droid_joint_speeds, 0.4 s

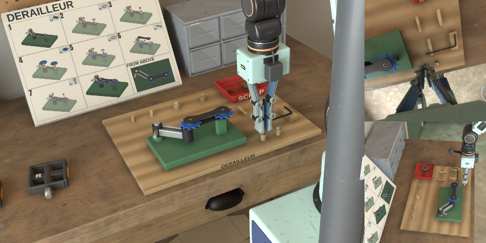R joints 15 16 10 129 -5 35 -2, 389 -38 938, 0 0 -100, 0 -100 0, 6. Torso joints 375. Base. Camera -425 452 1555, 79 -29 -53, -40 -91 -9

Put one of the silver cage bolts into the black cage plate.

[0.05, -0.23, 0.15, -0.11, 0.04, 0.35, -0.53, 1.00, 0.000, 0.000, 0.000, 0.000]
